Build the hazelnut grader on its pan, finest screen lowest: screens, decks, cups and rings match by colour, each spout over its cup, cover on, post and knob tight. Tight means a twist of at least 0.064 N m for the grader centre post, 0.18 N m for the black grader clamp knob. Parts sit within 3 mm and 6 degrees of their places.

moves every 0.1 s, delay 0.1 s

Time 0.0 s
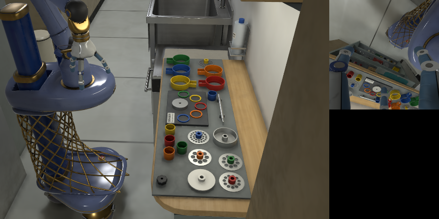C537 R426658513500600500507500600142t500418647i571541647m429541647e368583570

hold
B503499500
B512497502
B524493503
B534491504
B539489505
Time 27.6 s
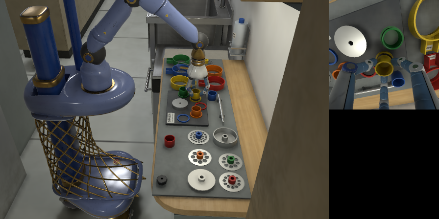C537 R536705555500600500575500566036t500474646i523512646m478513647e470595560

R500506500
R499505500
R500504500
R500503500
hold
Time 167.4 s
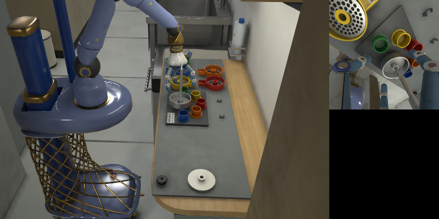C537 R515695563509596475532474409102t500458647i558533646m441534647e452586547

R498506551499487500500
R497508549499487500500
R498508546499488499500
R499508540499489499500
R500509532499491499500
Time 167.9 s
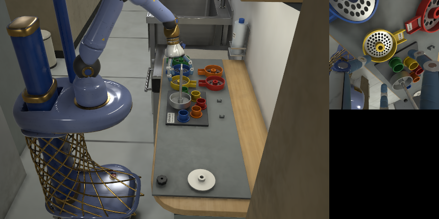C537 R515698587515596475550471419102t500458647i558533646m441534647e458590557

R500510521500494500500
R500510513e510507505
R500507506
hold
hold
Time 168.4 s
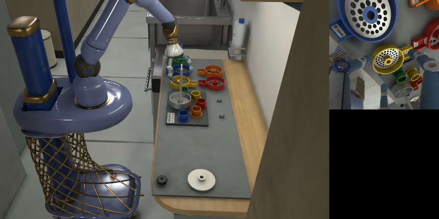C537 R515702594517596476555471422102t500458647i558533646m441534647e462593560

R500499500
R500500500
R500506500
R500512500
R500516501500499499500
R499517500
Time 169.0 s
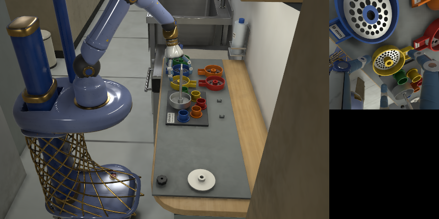C537 R515705594517596476555471422102t500458647i558533646m441534647e464595561

R499515500
R500512500
R500507500
hold
R500501500t500501500
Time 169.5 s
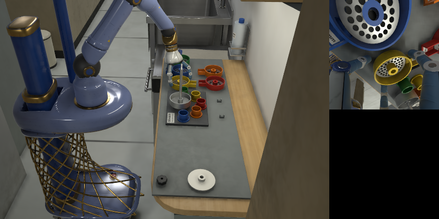C537 R515711594518595476555470422101t500459647i558533646m441534647e466596563

Rt500502499
Ri492496500m507496500
Rt500513500i489494501m510494501
Rt500511501m510494501
Rt500511500i489494500m510494500
Rt500503500i487493500m513494500
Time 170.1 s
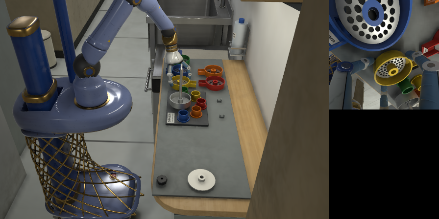C537 R515712594518595476555470422086t500470647i554530647m446530647e466597563

Rt500503499
Rt500504499i487494501
Rt500504498i487495501
Rm512495501
hold
hold
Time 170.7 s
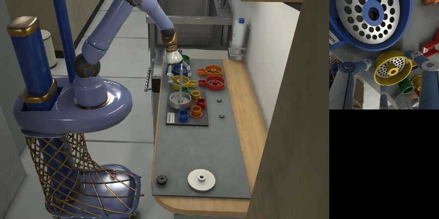C537 R515712594518595476555470422085t500470646i553529647m447529647e466596563

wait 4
R500501500
hold
hold
R500492500
R500483499500498500500
R500471497500495500500
R499463494500492500500
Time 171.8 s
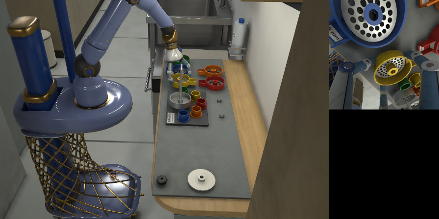C537 R515706594519595477558470424085t500470646i553529647m447529647e463594561

R499455489500489500500
R499450484500487500500
R498449479500486501500
R497450475500486501500
R497452470499486500500
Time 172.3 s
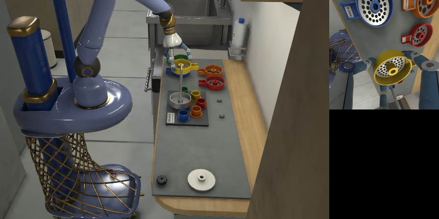C537 R514681585523596482574471439085t500470646i553529647m447529647e445583550

R497454465499486500500
R497456461499486501500
R496457458500486501500
R495460457500486500500
R494462456499486500500
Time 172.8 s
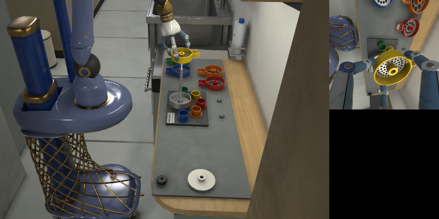C537 R512658566527596489587470460085t500470646i553529647m447529647e422578544

R495466454499487500500
R497472454499487500500
R498487459499488501500
R499502468499491501500
R500513481499494500500
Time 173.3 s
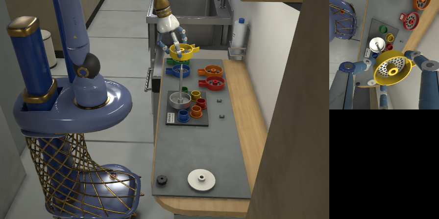C537 R510648545529596495593471480085t500470646i553529647m447529647e412579542

R500515491
R500510497500499500500
hold
hold
hold
R501503500499500499500
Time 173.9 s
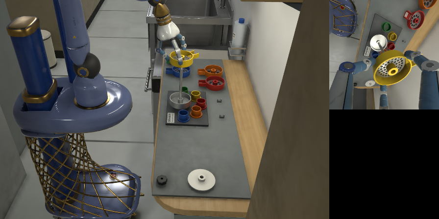C537 R510653543529596496594471483085t500470646i553529647m447529647e412579542

R503506500
R502509500
R501511500
R500513500
R500515500
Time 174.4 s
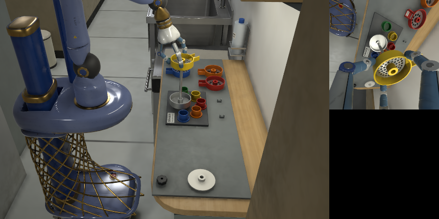C537 R511658543530595495594470483085t500470646i553529647m447529647e414578542

R500518500
R500520500
R500523500
R500526500
R500528499
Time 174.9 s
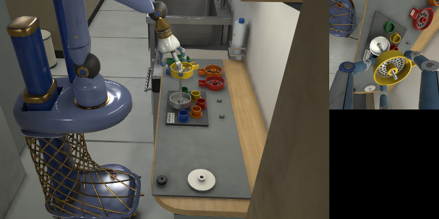C537 R511669543530595495594470483085t500470646i553529647m447528647e418578542

R499529499
R499529499
R498528500
R499526500
R500525500
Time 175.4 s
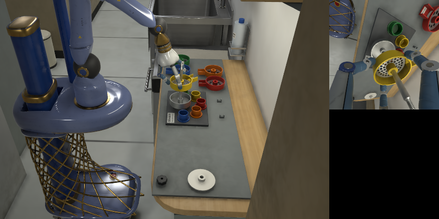C537 R511684542530595495594470483084t500470646i553529647m447528647e425579541

R500523500
R499521500
R499518500
R500516500
R500513500
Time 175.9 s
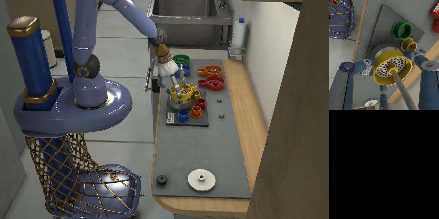C537 R511695542530595495594470483084t500470646i553529647m447528647e433580540

R500511500
R500508501
R500505501
R499502500
R499501500
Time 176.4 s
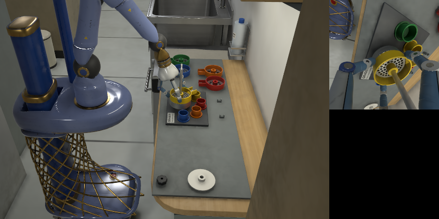C537 R511699543530595495594470483084t500470646i553529647m447529647e436580540

hold
R500501500500499500500
hold
hold
Rt500491500i506503500m494503500
Rt500487500i507504499m493504499
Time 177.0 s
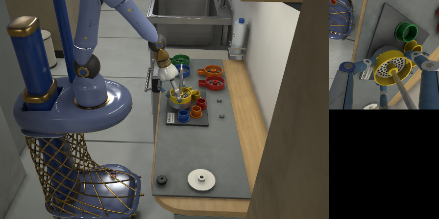C537 R511699543530595495594469484086t500469646i553529647m446529647e436580540

Rt500486500i509505499m491505499
Rt500493500i506504499m494504499
Rt500500501i501502500m500502500
Ri498500500m503500500
hold
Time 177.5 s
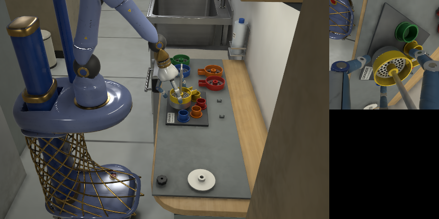C537 R511699543530595495594470484104t500458647i560534646m440534647e437580540

hold
Rm501500500
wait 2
R497491500
R494482501500498500500
R490471502500495500500
R489465502500493500500
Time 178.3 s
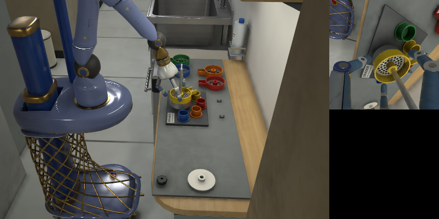C537 R509694543530595496594469486101t500459647i559534646m441533647e429579541

R487456503500491500500
R486451506500489501500
R486450512500488501500
R488454520500487501500
R493467533500487501500
